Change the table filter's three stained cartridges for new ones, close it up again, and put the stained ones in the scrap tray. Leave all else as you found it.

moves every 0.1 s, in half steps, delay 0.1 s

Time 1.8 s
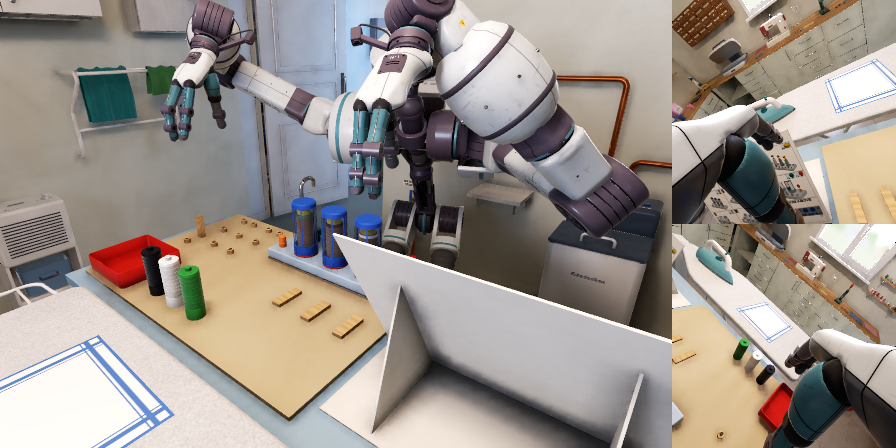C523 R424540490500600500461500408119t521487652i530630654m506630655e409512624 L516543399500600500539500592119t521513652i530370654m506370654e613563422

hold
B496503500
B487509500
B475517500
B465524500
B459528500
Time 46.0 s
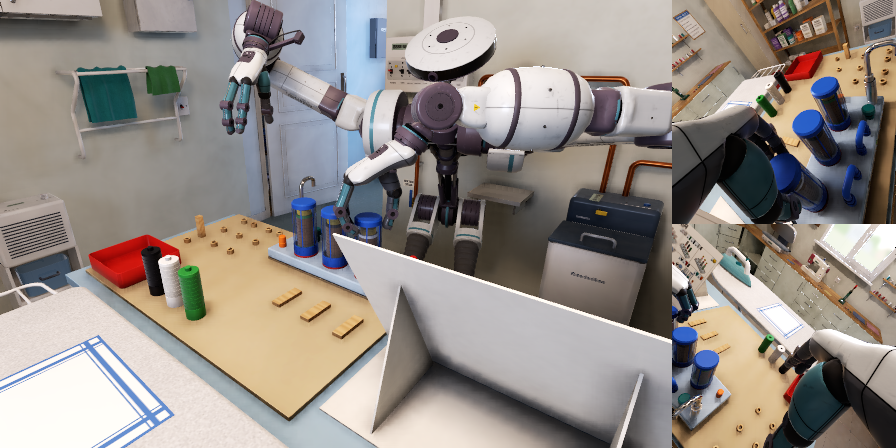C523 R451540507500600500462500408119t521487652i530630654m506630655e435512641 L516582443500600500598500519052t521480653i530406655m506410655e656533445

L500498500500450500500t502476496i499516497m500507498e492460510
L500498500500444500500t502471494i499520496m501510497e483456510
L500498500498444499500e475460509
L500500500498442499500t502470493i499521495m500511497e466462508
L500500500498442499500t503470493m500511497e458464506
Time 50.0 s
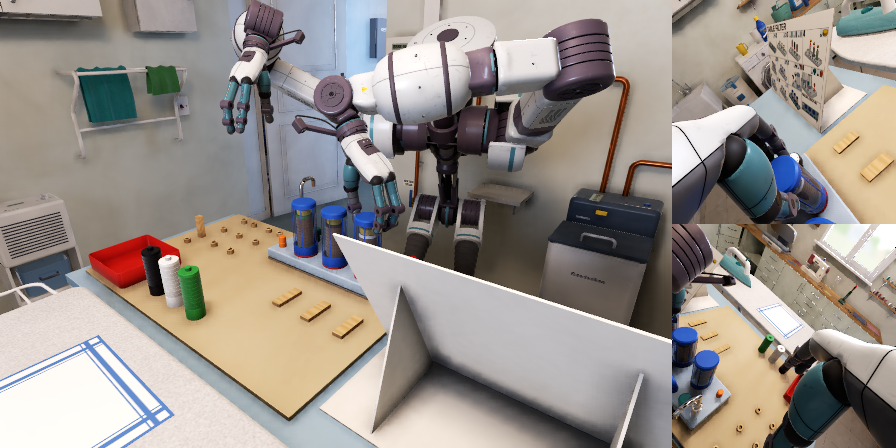C523 R451540507500600500462500408119t521487652i530630654m506630655e435512641 L516581443500600500437500577046t519477653i530410655m505412655e610509454

Lt501491499i500506499m500503499
Lt500501500i499500500m500499500
Li499499500
Li500499500m500499500
Lt501500500m500499500
Lt501502500i500497500m500497500
Lt501505500i500494500m500491500
Lt502507500i500492500m501489500
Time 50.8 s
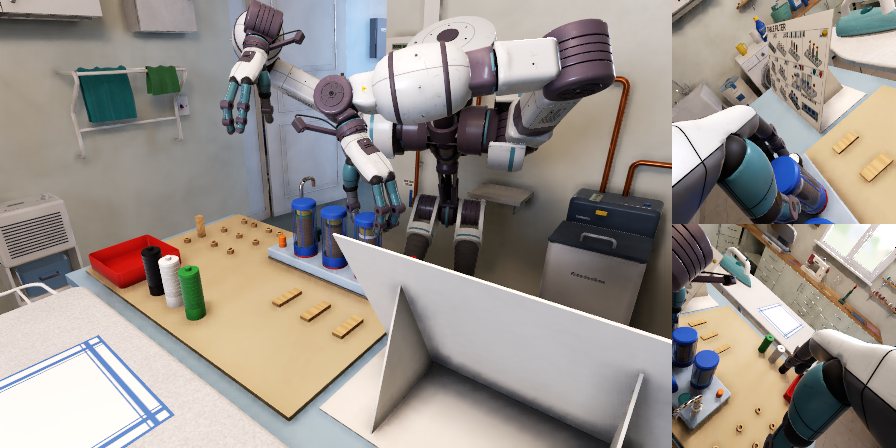C523 R451540507500600500462500408119t521487652i530630654m506630655e435512641 L516581443500600500437500578054t519481653i530406655m505408655e610509453

Lt501503500i500495500m501493500
hold
Lt501499500
L500502500500502500500
L501506498500514500500
L501510498500528500500e523498497
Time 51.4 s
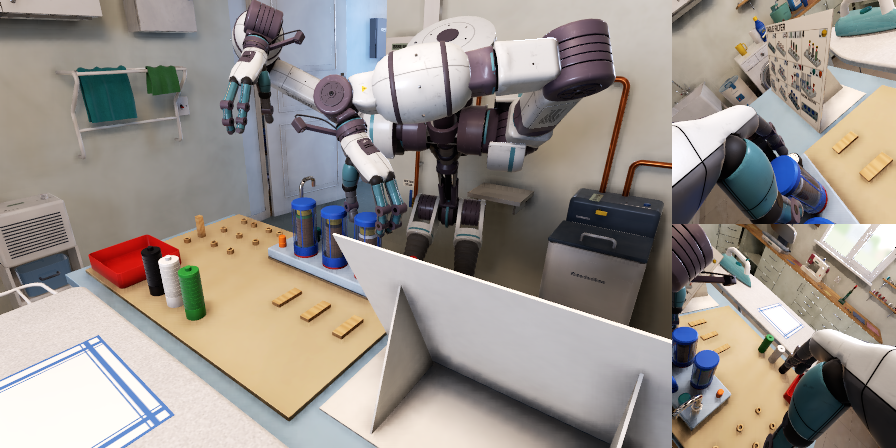C523 R451540507500600500462500408119t521487652i530630654m506630655e435512641 L516581443500600500437500578065t521485653i530400655m506399655e610510453

L501506498500544500500e539496495
L501500498500558500500e556498491
L502498501499574502500e573504487
L502500501501584503500e589514483
L502500501501588503500e596526484
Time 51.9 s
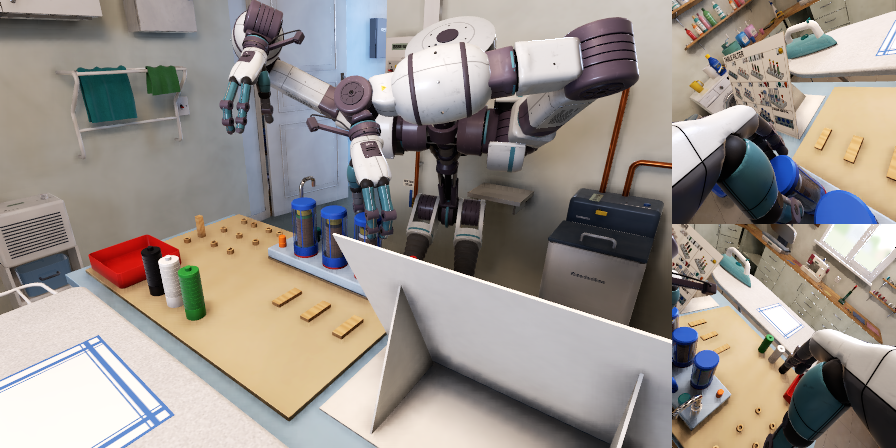C523 R451540507500600500462500408119t521487652i530630654m506630655e435512641 L515582443501600500480501598065t521485653i530400655m506399655e622509451

L503502499501588503500e598534485
L503502499501588503500e595542486
L501498498501588503500e588548487
L500500500501584503500e576552489
L501498498503582503500e563552490
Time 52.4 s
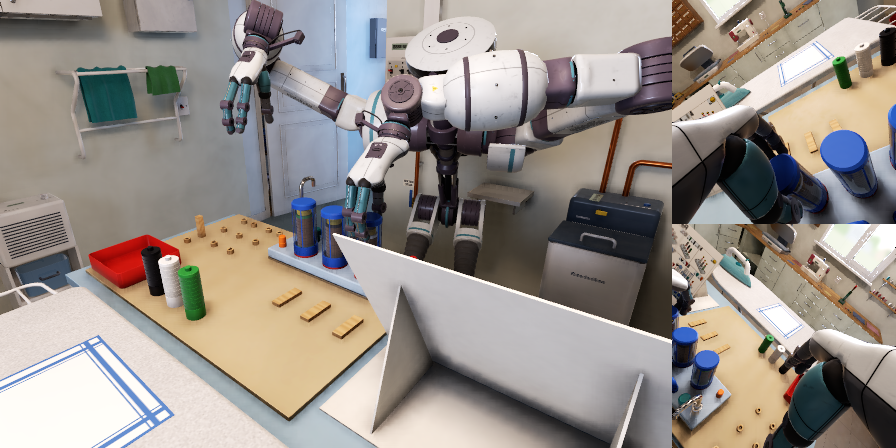C523 R451540507500600500462500408119t521487652i530630654m506630655e435513641 L516582443501600499559500581065t521485653i530400655m506399655e645518448

L501498498504578502500e548552490
L501498498503574503500e531552489
L500502500503566503500e520550489
L501500498503550503500
L501504498502530501500
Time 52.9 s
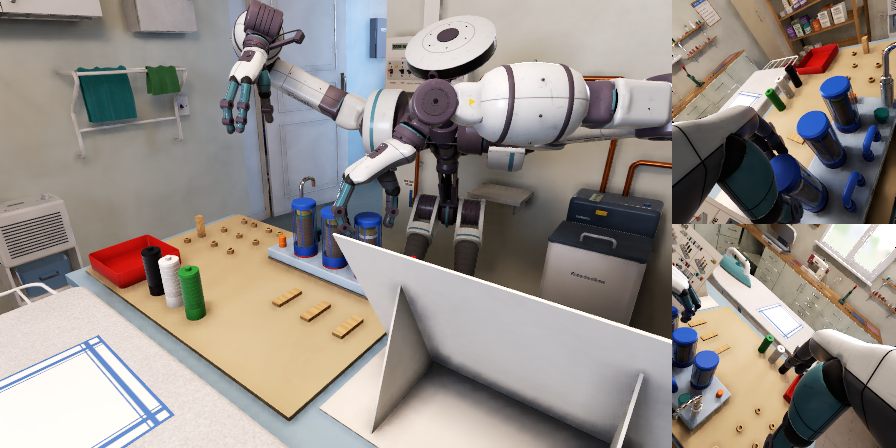C523 R451540507500600500462500408119t521487652i530630654m506630655e435512641 L516581443500600499597500523065t521485653i530400655m506399655e656530445

L499500497502512501500
hold
L499500502
Lt500497500i500503500m500504500
Lt500495500i500505500m500506500
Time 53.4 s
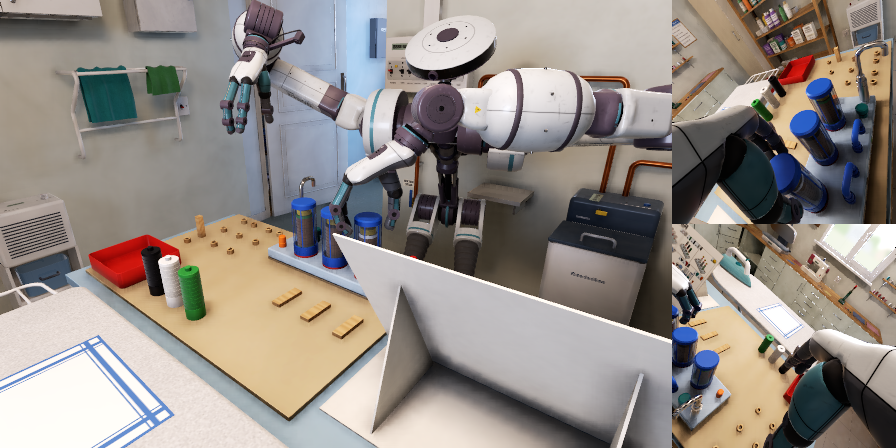C523 R451540507500600500462500408119t521487652i530630654m506630655e435512641 L516582443499600500600501509065t521485653i530400655m506399655e656534444

Lt500495500i500505500
Lt500496500i500506500m500506500
Lt500496500i500506500m500506500
Lt500496500i500507500m500506500
Lt500501500i500501500m500506500
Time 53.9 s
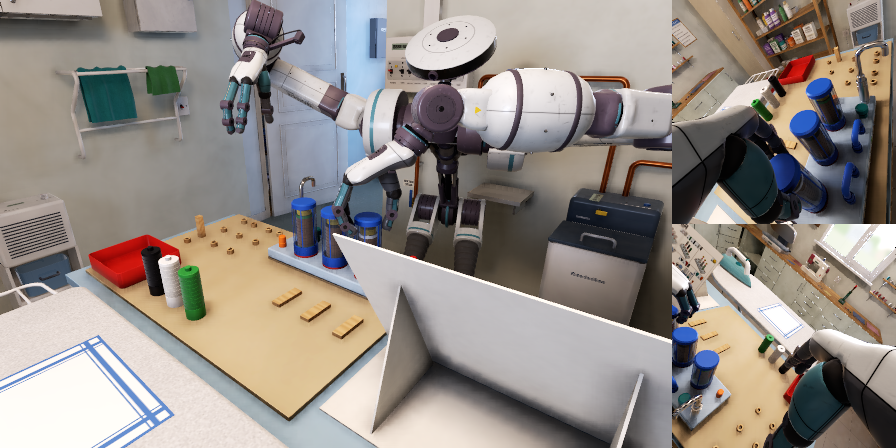C523 R451540507500600500462500408119t521487652i530630654m506630655e435512641 L516582443499600500600501509051t522479653i530407655m506409655e656534444

Lt500500499i500503499m500501499
Lt501487498i500510498m500504498
Lt502473495i500519496m500508497
Lt503463491i499525493m500512496
hold
L500498500500498500500i499526493m501512497
L500498500500490500500
L500496500500482500500t504464491
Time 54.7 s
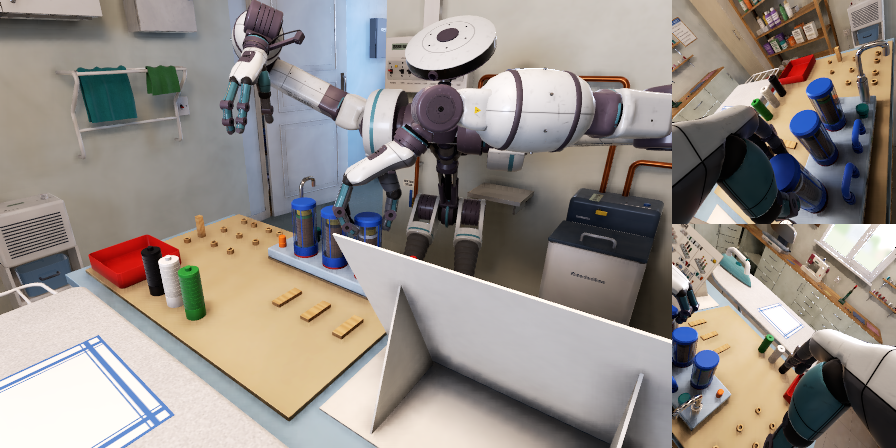C523 R451540507500600500462500408119t521487652i530630654m506630655e435512641 L516582443500600500599500511046t521477653i530409655m505413654e656534444

L502494501500472500500
L502494501500464500500e498464510
L502494501498456499500e495456511
L502494501498450499500e487458510
L500496500500448500500e481462509
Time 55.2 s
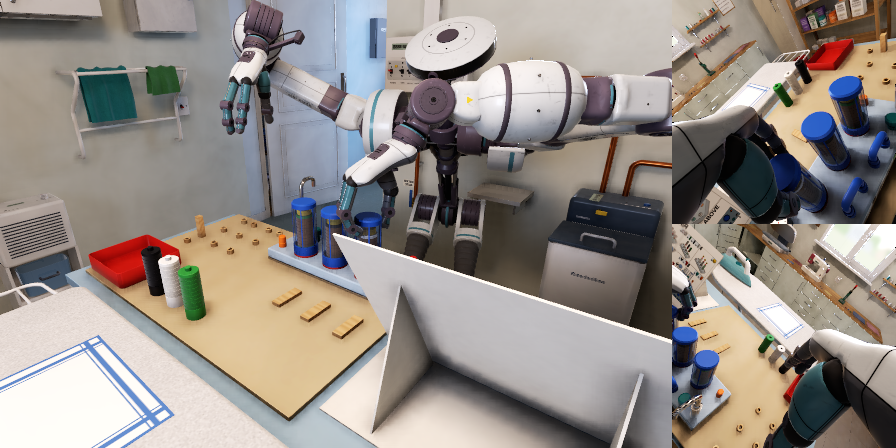C523 R451540507500600500462500408119t521487652i530630654m506630655e435512641 L516582443500600500591500542046t521477653i530409655m506413655e655527446

L502496501500448500500e475464509
L501496503498448499500e468464508
L499496502498448499500e462464508
L499496502498448499500e456468507
L497496501498448499500e449468507
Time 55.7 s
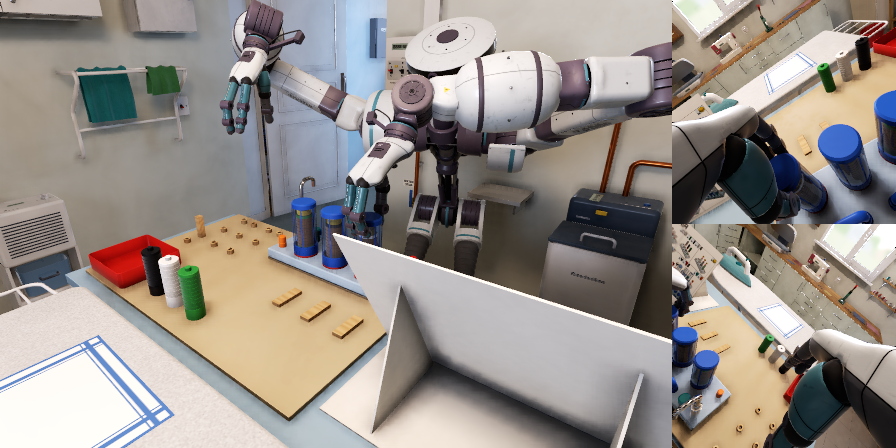C523 R451540507500600500462500408119t521487652i530630654m506630655e435512640 L516582443499600501560500580046t521477653i530409655m506413655e648518448

L497496501499448497500e447470508
L498496499501448498500e445486503
L498496499498448499500e444510494
L497496501498448499500
L497496501501448498500
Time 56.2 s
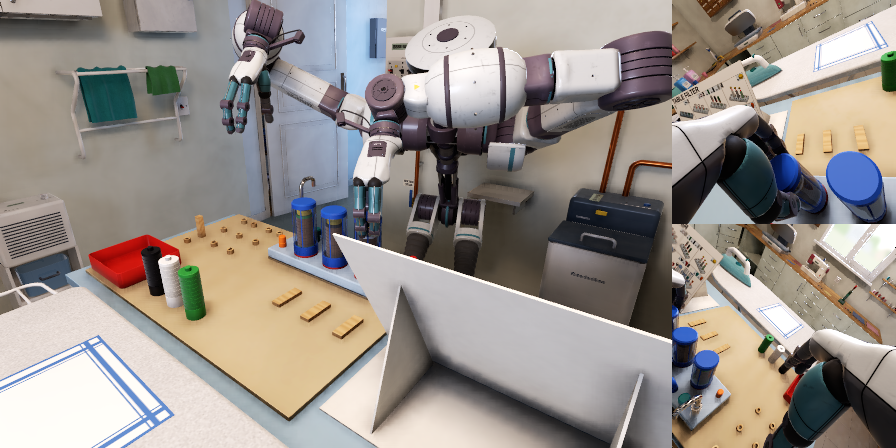C523 R451540507500600500461500408119t521487652i530630654m506630655e435512641 L516582443499600500515500599046t520478653i530410655m506413655e635515448

L497496501499450497500
L497496501499458497500e451480514
L498494499499466497500e460472518
L498494499500474500500e470480514
L496494498500484500500
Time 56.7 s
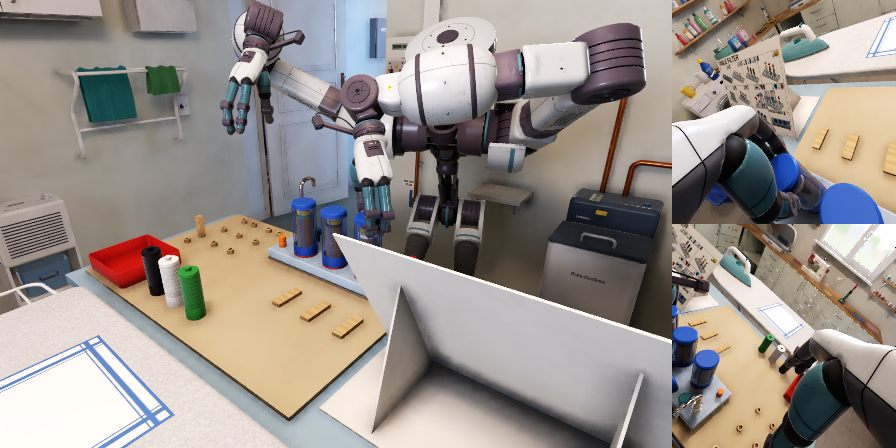C523 R451540507500600500462500408119t521487652i530630654m506630655e435512640 L516582443500600500475500597046t520478653i530410655m506413655e622511451

Lt507464490
hold
hold
L497494497500492500500
L497494497500484500500
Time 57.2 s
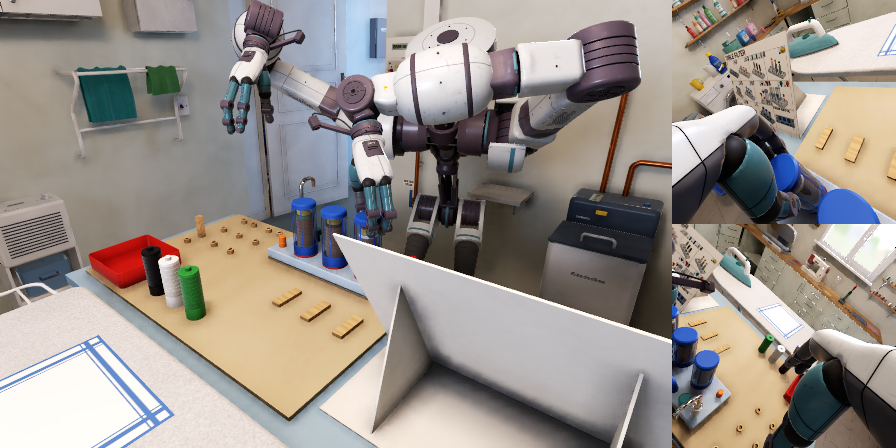C523 R451540507500600500462500408119t521487652i530630654m506630655e435512640 L516582443500600500470500595046t520478653i530410655m506413655e620510451

L495494496500482500500
L495494496500482500500
L495494496500478500500
L495492496500472500500
L495492496500466500500e466494508
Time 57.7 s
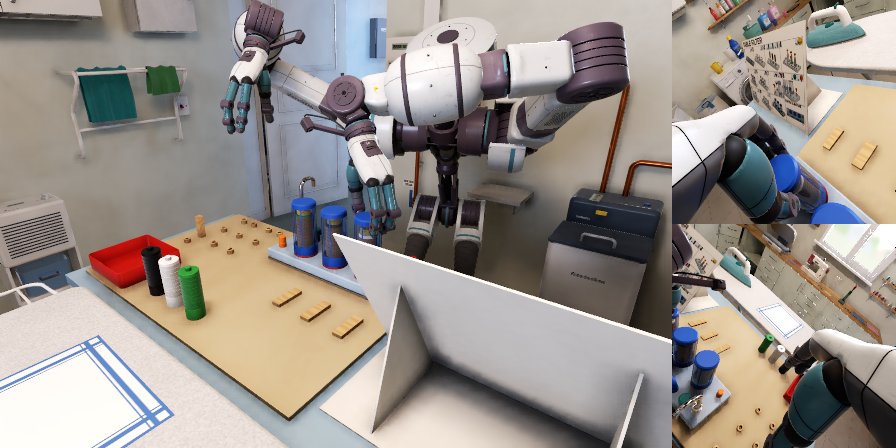C523 R451540507500600500462500408119t521487652i530630654m506630655e435512640 L516582443500600500453500588046t519478653i530410655m505413655e616511452

L494492498500462500500e464494509
L494492498500460500500t509463490i499524494e464498509
L497492497500460500500t505464491m501511496e465486516
L497492497500460500500e466472525
L495492496500462500500e468482519
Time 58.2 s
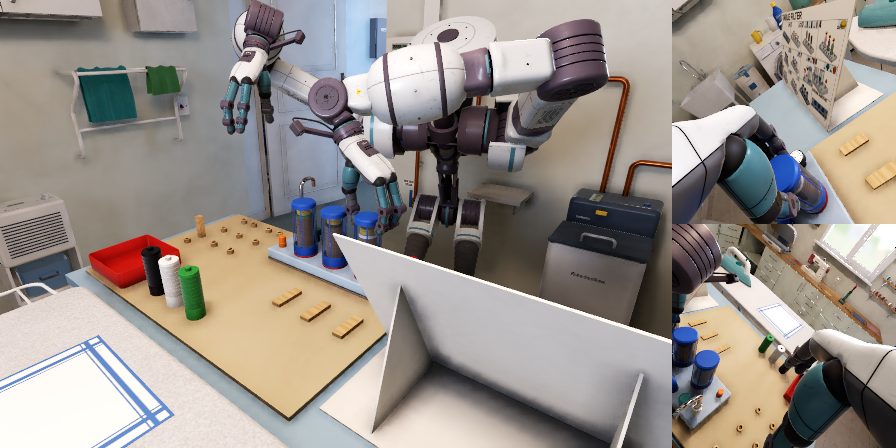C523 R451540507500600500462500408119t521487652i530630654m506630655e435512641 L516581443500600500425500566046t519478653i530410655m505413655e607510454

L497494497501464498500e472494510
L498494495500468500500e476488511
L498494495500474500500e480480516
L497492497502482501500e485482515
L497492497502490501500t509464491m501512496e493488510
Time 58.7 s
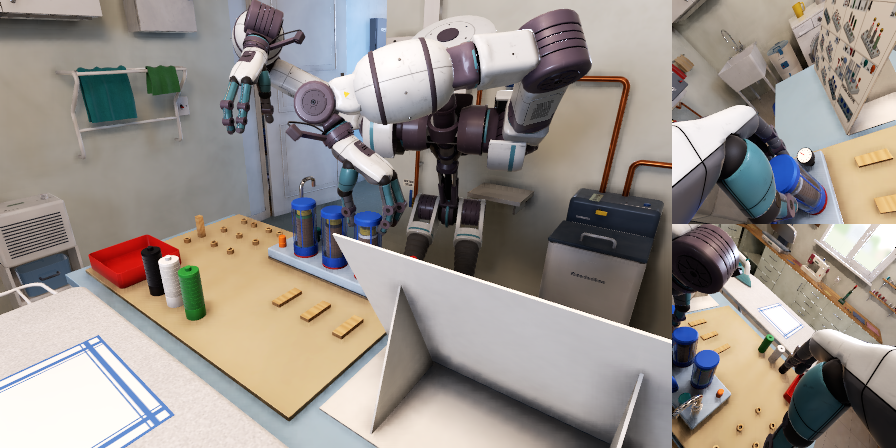C523 R451540507500600500461500408119t521487652i530630654m506630655e435512641 L516581443500600499409501541046t516478653i530410655m505412655e601505458

hold
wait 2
Lt506472494i500519495m501509497
Lt502491499i500507499m500503499
Lt500501500i500499500m500499500
hold
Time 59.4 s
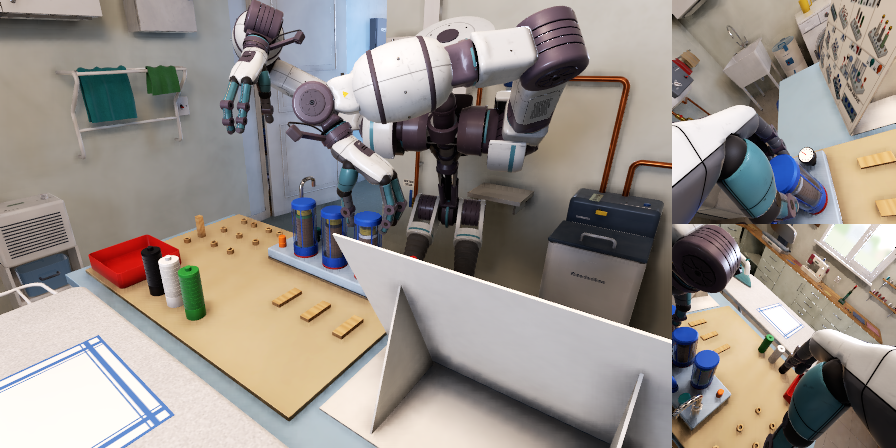C523 R451540507500600500462500408119t521487652i530630654m506630655e435512641 L516581443500600500408500539048t517479653i530409655m505412655e600504459

Li500499500m500499500
Lt501500500
Lt501502500i500497500m500498500
Lt502505499i500494499m501493499
Lt503506500i500492500m501489499
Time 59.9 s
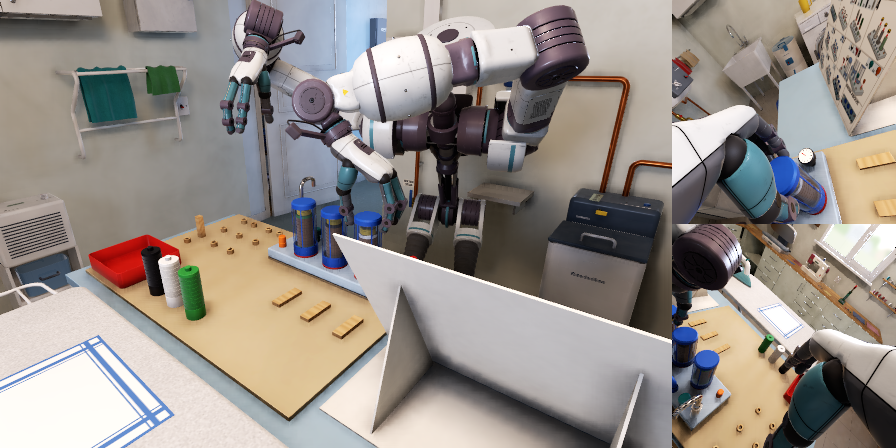C523 R451540507500600500462500408119t521487652i530630654m506630655e435512641 L515580443500600500408500539054t517481653i530406655m505408655e600504459

Lt503503500i500495500m501492499
Li500498500m500497500
Lt501499500
L500502500500502500500t501499500m500501500
L500506500500514500500
L502508501500528500500t501499500
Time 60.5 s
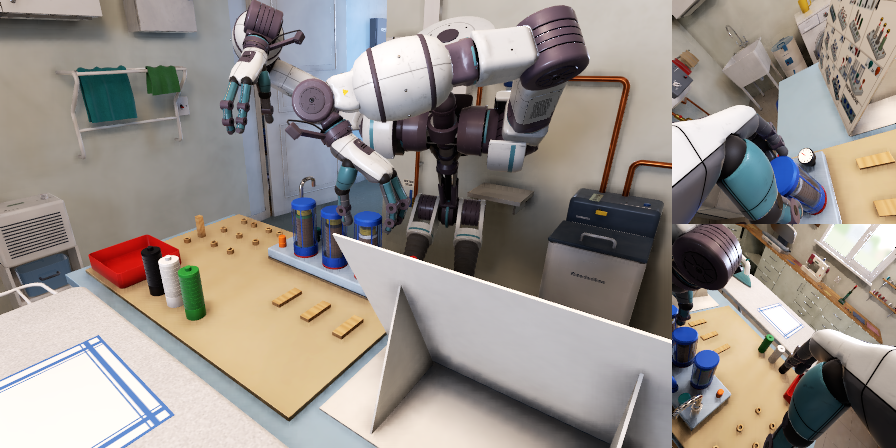C523 R451540507500600500462500408119t521487652i530630654m506630655e435512641 L515581443500600500408500539065t521485653i530400655m506400654e600504459

L502506501500544500500
L501500503500560500500e541486496
L502498501500576500500e557484494
L502498501499588502500e576488489
L502500501499594502500e592508478
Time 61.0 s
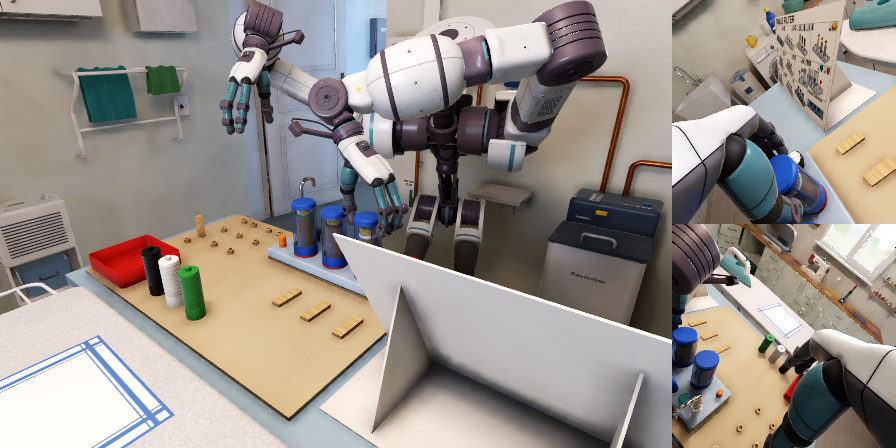C523 R451540507500600500462500408119t521487652i530630654m506630655e435512641 L515582443501600500437500577064t521484653i530400655m506400654e609502458

L501500503501596503500e601544462
L502500501501596503500e608582450
L502500496501594503500e609582457
L502500496501594503500e604562474
L502498501501594503500e598552485
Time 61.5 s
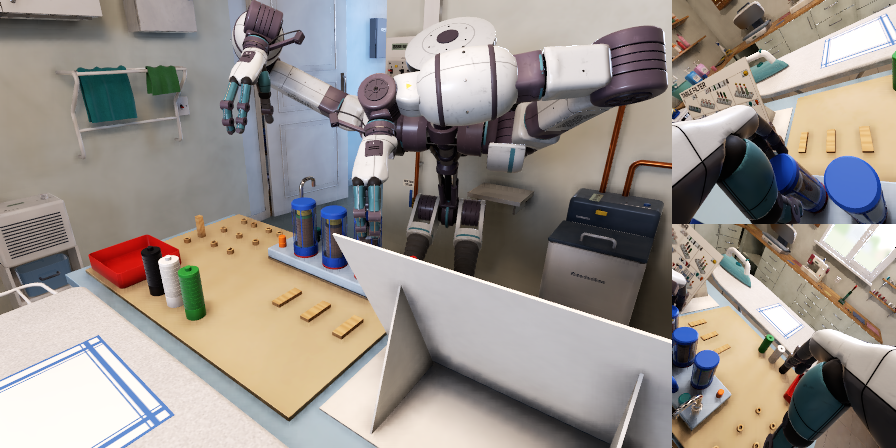C523 R451540507500600500462500408119t521487652i530630654m506630655e435513641 L516582443501600500521500598064t521484653i530400655m506400654e634514449

L502500501501590503500e585552488
L501500498503584503500e569552490
L502502496503580503500e551552491
L502502496503576503500e536552491
L499500497503570503500e519548491
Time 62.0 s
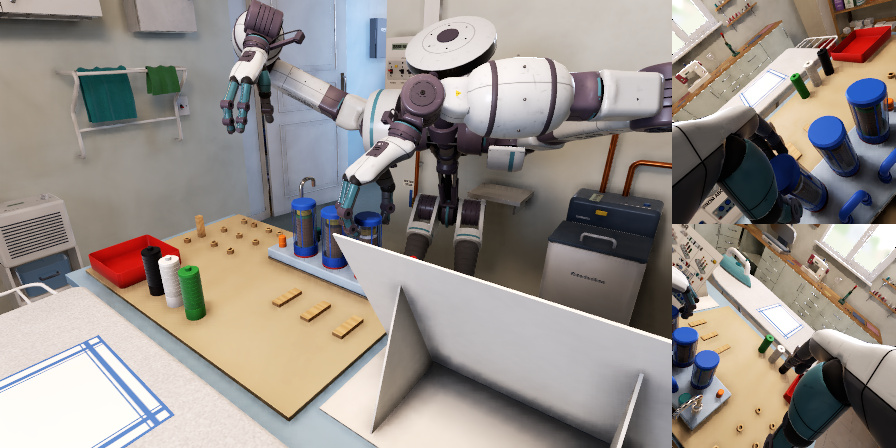C523 R451540507500600500462500408119t521487652i530630654m506630655e435512641 L516581443501600499586500550064t521484653i530400655m506400654e653527446

L498500499504554502500
L500500500504536502500
L500502500502518501500
hold
hold
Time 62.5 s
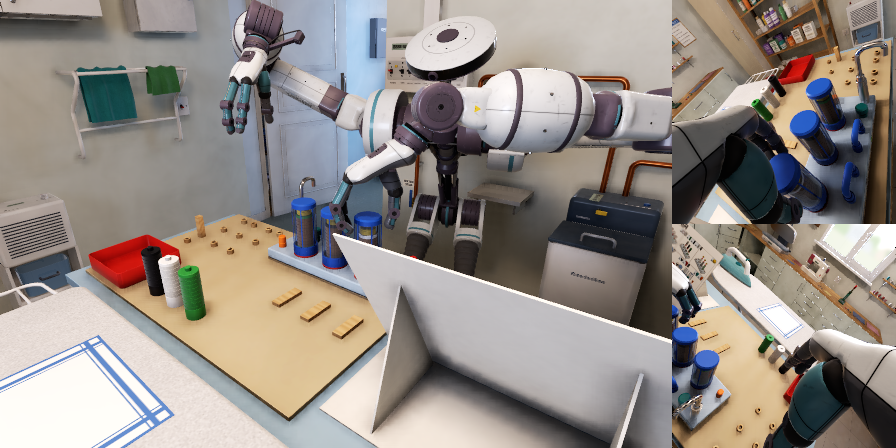C523 R451540507500600500462500408119t521487652i530630654m506630655e435512641 L516581443500600499600500509064t521484653i530400655m506400654e655536444

Lt500498500i500502500m500502500
Lt500495500i500505500m500505500
Li500505500
Lt500495500i500505500m500505500
Lt500496500i500505500m500505500
Li500501500m500505500
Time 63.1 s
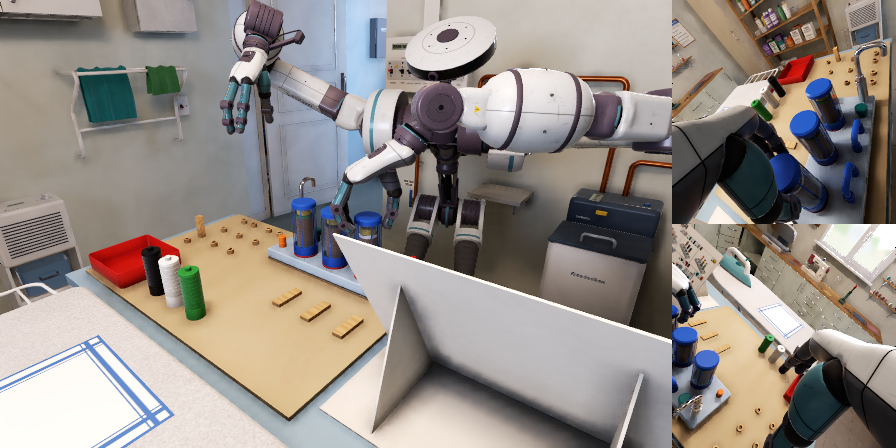C523 R451540507500600500462500408119t521487652i530630654m506630655e435512641 L516581443500600500600500509054t522480653i530405655m506405654e655536444

L500500500500498500500t500502500m500505500
L500500500500492500500m500505500
L500498500500484500500t500499500i500502500m500499500
L500496500500474500500t501484498i500510498m500504498
L502496501500464500500t502471494i500518496m500508497e503468508
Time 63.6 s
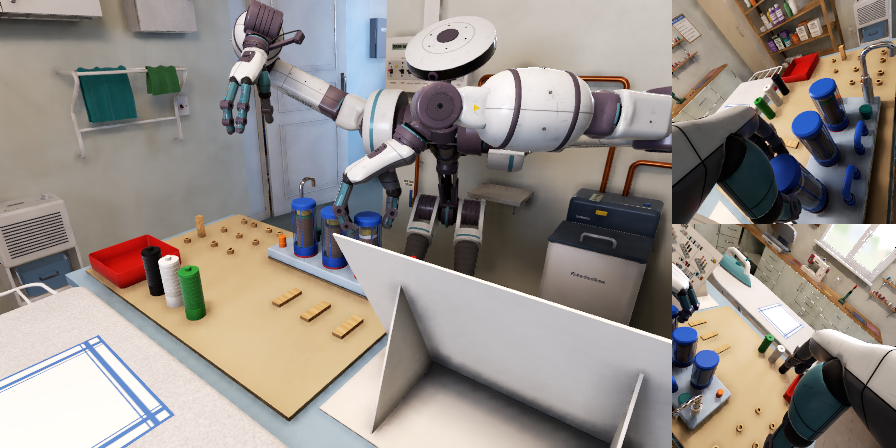C523 R451540507500600500462500408119t521487652i530630654m506630655e435512641 L516581443500600500599500515052t521480653i530406655m506410655e655535444

L502498501500456500500t503465491i499523494m500512496e498460510
L499498502500448500500
L500498500498444499500t504466491i499524494m501512497
L498498499498442499500
L498498499498442499500e462460508
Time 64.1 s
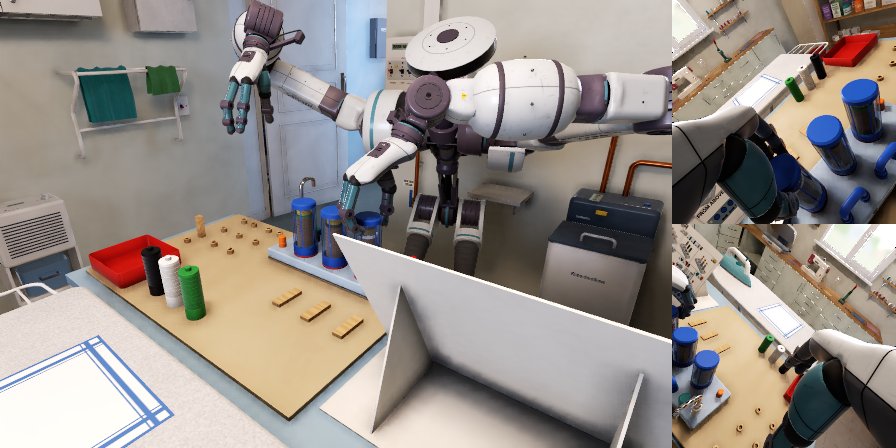C523 R451540507500600500462500408119t521487652i530630654m506630655e435512641 L516581443500600501583500555046t520476653i530408654m505411654e653526446

L499500502498442499500e455458509
L499498502498440499500e449462509
L497498501498440499500e445466507
L497498501501442498500t506465491e440468509
L497500501499442497500e435472510
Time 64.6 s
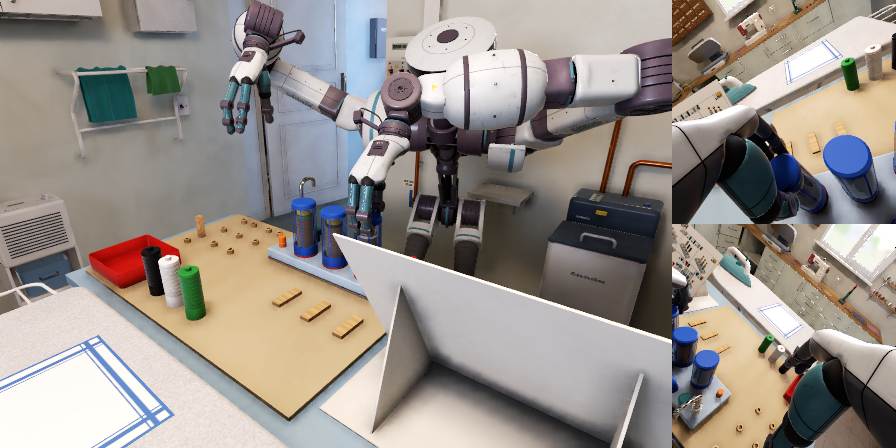C523 R451540507500600500462500408119t521487652i530630654m506630655e435512640 L516581443499600500541500591046t519477653i530409654m506412654e642516448

L497500501499442497500e433476511
L498500499499442497500e434478511
L498500499499440497500e434484511
L496500498499440497500e434488511
L496502498501442498500e437494510
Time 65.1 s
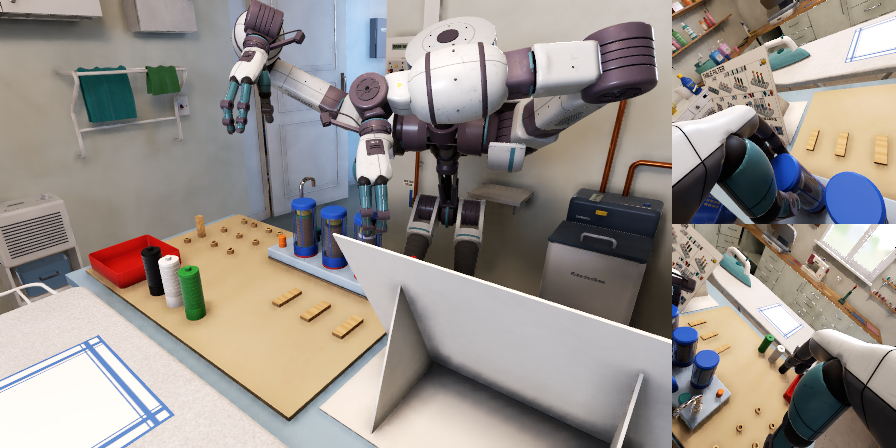C523 R451540507500600500461500408119t521487652i530630654m506630655e435512640 L516581443499600500487500599046t520477653i530409654m506412654e625511451

L498502499501442498500e440498509
L499502497499440497500e442502508
L497502497499440497500t507464491e444504509
L496502498501444498500e450494516
L497502497501448498500e453476524
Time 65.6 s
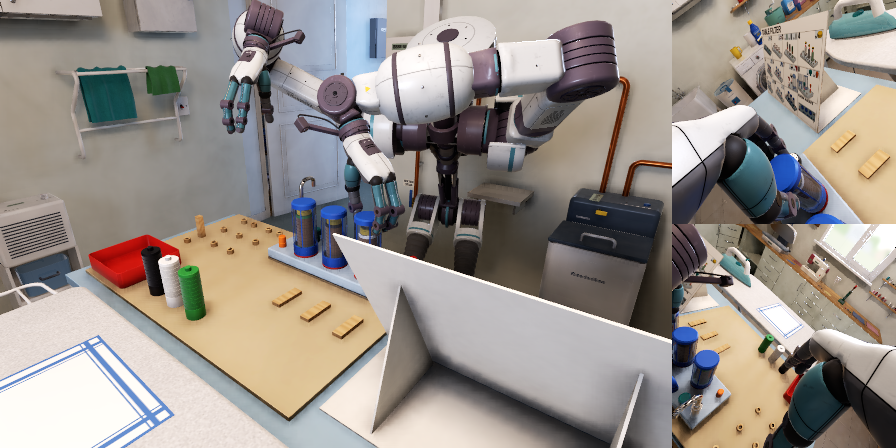C523 R451540507500600500461500408119t521487652i530630654m506630655e435512641 L516581443499600500436500577046t519477653i530409654m506412654e610510453

L497500497501454498500e461482520
L497500497501462498500e469496511
L497498497501472498500t509464491e479494509
L497498497500480500500e485486511
L497496497500488500500e490490509
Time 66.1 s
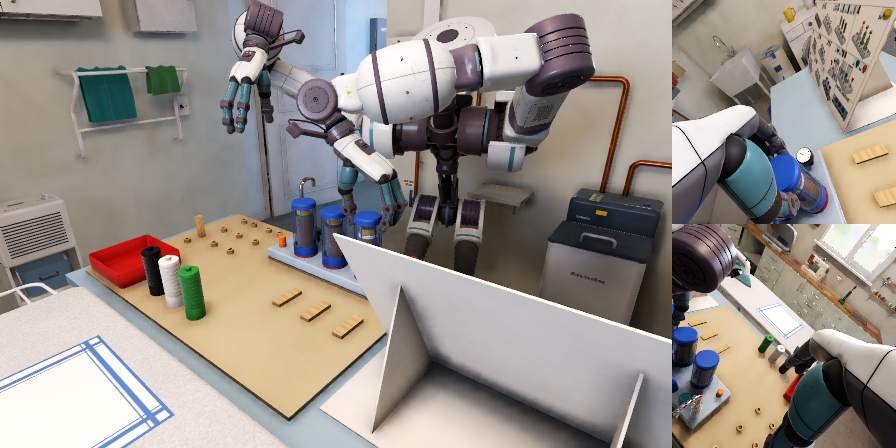C523 R451540507500600500462500408119t521487652i530630654m506630655e435512641 L516581443500600500411500546046t519477653i530409654m505412654e602507457

hold
L498498495
hold
Lt506474495i499516497m500508498
Lt502492499i500505499m500502499
Lt500501500i500499500m500499500
hold
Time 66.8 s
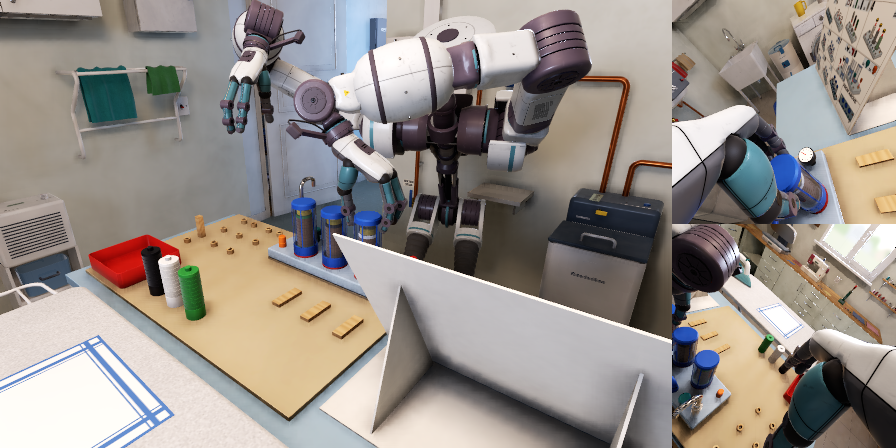C523 R451540507500600500462500408119t521487652i530630654m506630655e435512641 L516581443500600499409500542047t520477653i530408655m505411654e601506458

Lt501500500i500499500m501499500
Lt501500500
Lt501502500i500497500m500497500
Lt502505500i500494500m500492500
Lt503507500i500493500m500489500
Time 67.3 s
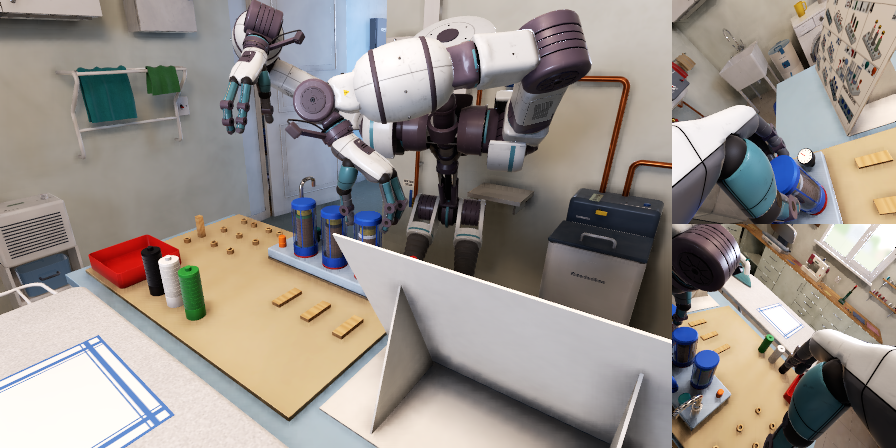C523 R451540507500600500462500408119t521487652i530630654m506630655e435512641 L516580443500600499409500542053t519480653i530406655m505408655e601506458

Lt502504500m500494500
Lt501500500i500499500
hold
L500500500500504500500
L500504500500516500500
